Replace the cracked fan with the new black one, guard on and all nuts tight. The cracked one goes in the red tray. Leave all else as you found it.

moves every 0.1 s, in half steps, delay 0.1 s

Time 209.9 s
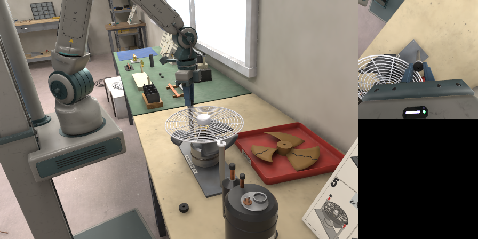C526 R501600481500600499538501593025e439482465

R500500500500606500500
R500500500500626500500
R498500500500630500500
R498500498500630500500
R498500498500630500500
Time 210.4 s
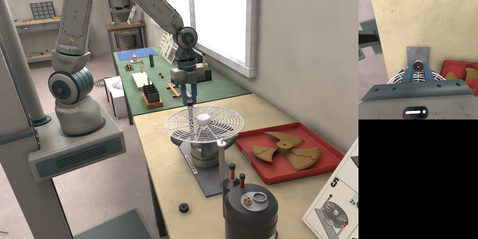C526 R501600482499600499599501514025e438482471

R498500498500630500500
R496500497500630500500
R496500497500630500500
R496500499500630500500
R496500499500630500500
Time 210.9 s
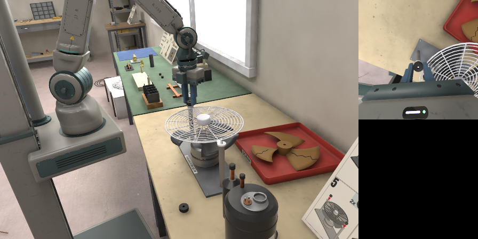C526 R501600483499600501564501424025e438482474

R496500499500630502500
R494500499500630502500
R494500499500630502500
R494500501500630502500
R496500501500630502500
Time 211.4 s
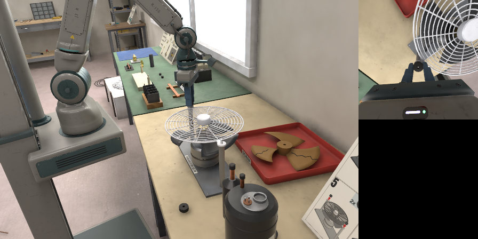C526 R501600483501600501459501409025e437481479

R496500501500630502500e500500510
R496500501500630502500
R496500501500630500500
R496500501500630500500
R498500502502630500500
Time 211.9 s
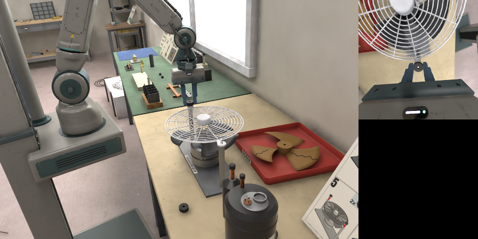C526 R502600483501600500400501508025e437482483

R498502502502630500500
R498502502500630500500
R498502502500612500500
R500502502500566500500
hold
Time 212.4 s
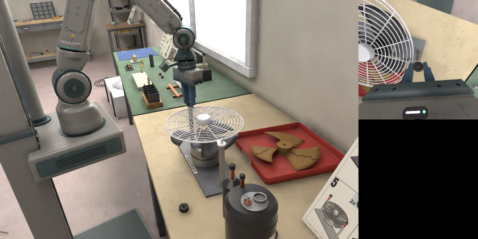C526 R502600482501600499447501585025e437482487

hold
hold
R500502502500498500514
R500502502500498500510
hold
hold
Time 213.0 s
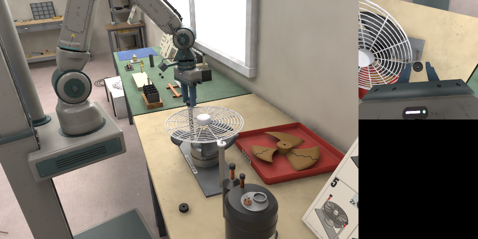C526 R502601482501600499450501586035e437482488

R500498498500482500500
R500498500500436500500
R500500500500394500500
R500500500500374500500
R500500500500370500500
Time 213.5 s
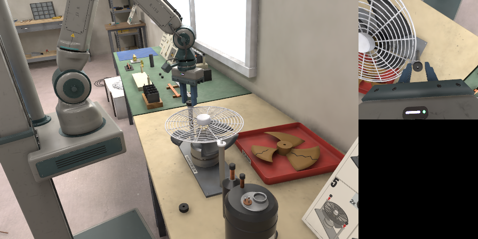C526 R502601483501600500415501552035e437482485

R500498500500370500500
R500500500500370500500
R500500500500370500500
R500500500500370502500
R500500500500370502500
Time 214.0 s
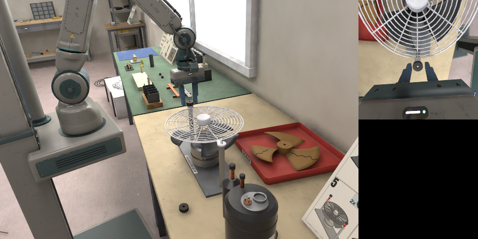C526 R501601484501600501416501446035e437481481

R500500500500370500500
R500500498500370500500
R498500500500370500500
R500500500500370500500
R500500500500370500500
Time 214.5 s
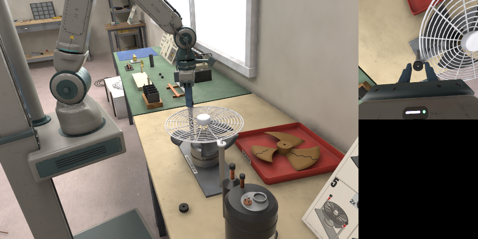C526 R500600483500600501501501400035e438481477

R500500500500370500500
R500500500500370500500
R500500500500372500500e502502474
R500500498500372500500
R500500498500370500500
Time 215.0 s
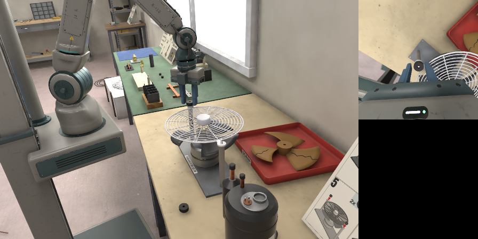C526 R500600482499600500590501457035e438482473

R500500500500370500500
R500498502500370500500
R500500500500370500500
R500500500500370500500
R500500500500390500500
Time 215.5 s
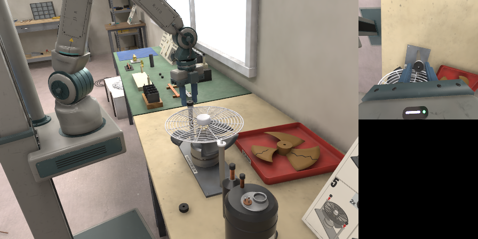C526 R501600481499600499578501563035e438482467

R500500500500436500500
R500500500500476500500
R500500500
hold
R500500500500502500479
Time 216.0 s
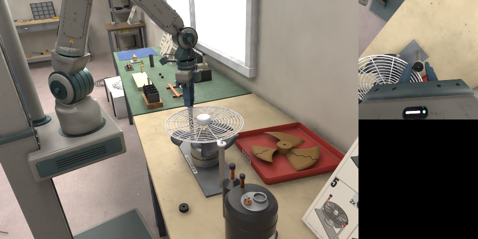C526 R501600481500600499537501593035e439483465

R500500500
hold
R500500500500500500500
R500500500500502500500
R500500500500540500500
R498500500500588500500
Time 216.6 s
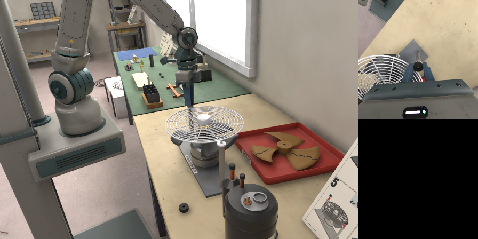C526 R501600481500600499539501592024e439483465

R498500500500620500500
R498500498500628500500
R498500498500630500500
R498500498500632500500
R498500498500632500500
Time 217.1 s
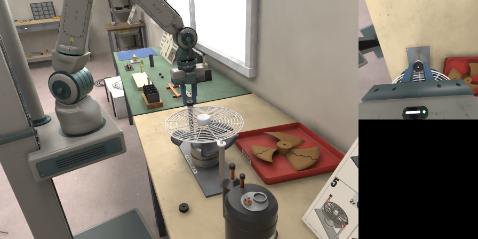C526 R501601482499600500600501503024e438482471

R498500498500630500500
R498500498500630500500
R496500499500630500500
R496500499500630500500
R496500499500630502500
